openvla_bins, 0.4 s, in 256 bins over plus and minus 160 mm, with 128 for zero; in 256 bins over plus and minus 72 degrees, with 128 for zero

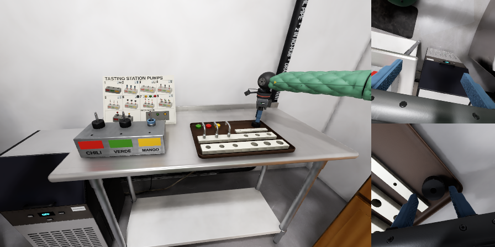R 415 -33 834, 0 89 46, 40 -42 81, 58. L -556 -3 312, 0 89 46, -99 5 -9, 110. Base. Head -6 27. Camera 1343, 0 -89 -46

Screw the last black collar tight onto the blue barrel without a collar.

128 141 136 128 135 131 134 128 128 128 128 128 128 255 128 128 128 128 128
